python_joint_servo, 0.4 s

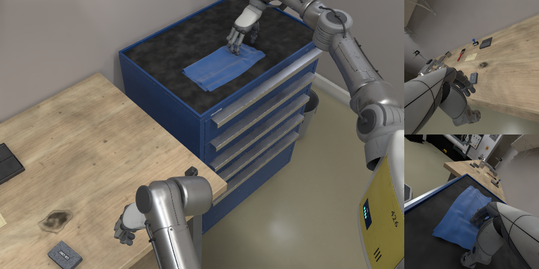R joints 23 91 -19 39 127 -92 -87, 397 -825 979, 0 1 -100, 72 69 1, 78, tips 11 4 134, 25 98 135, 7 99 135, -11 98 132. L joints 85 41 -57 92 -120 87 -119, 662 20 1073, 0 0 -100, -100 7 0, 42, tips 14 -22 134, 25 -80 135, 6 -80 135, -11 -81 131. Torso joints 698. Camera 518 481 1964, 2 -65 -76, -100 -4 1
right.servo_j([0.394, 1.594, -0.332, 0.678, 2.216, -1.608, -1.519])
right.gripper.move(0.078)
right.move_thumb(0.011, 0.004, 0.134)
right.move_index(0.025, 0.098, 0.135)
right.move_middle(0.007, 0.099, 0.135)
right.move_ring(-0.011, 0.098, 0.132)
left.servo_j([1.479, 0.714, -1.000, 1.606, -2.093, 1.518, -2.079])
left.gripper.move(0.042)
left.move_thumb(0.014, -0.022, 0.134)
left.move_index(0.025, -0.080, 0.135)
left.move_middle(0.006, -0.080, 0.135)
left.move_ring(-0.011, -0.081, 0.131)
torso.move(0.698)

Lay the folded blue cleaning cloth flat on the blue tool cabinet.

right.servo_j([0.308, 1.729, -0.375, 0.814, 2.391, -1.555, -1.456])
right.gripper.move(0.077)
right.move_thumb(0.010, 0.004, 0.134)
right.move_middle(0.007, 0.097, 0.136)
right.move_ring(-0.011, 0.099, 0.132)
left.servo_j([1.476, 0.715, -1.001, 1.611, -2.095, 1.516, -2.076])
left.gripper.move(0.043)
left.move_thumb(0.013, -0.021, 0.134)
torso.move(0.700)
